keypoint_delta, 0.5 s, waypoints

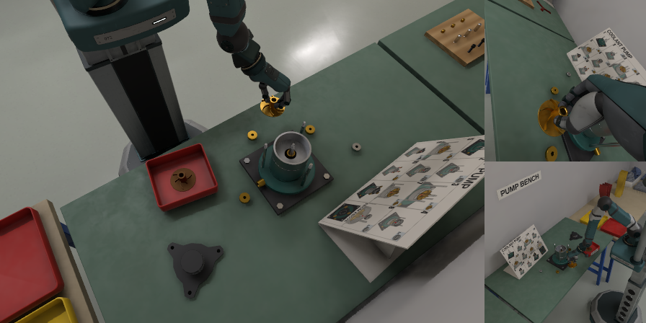R 93 719 559, 0 100 0, 94 0 -34, 14, tips 15 32 123, 20 62 125, 4 59 124. Base. Camera 837, 0 89 45, 100 0 0

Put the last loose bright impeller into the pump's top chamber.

R510407449515500497488500503t502517494i499487496m500496498
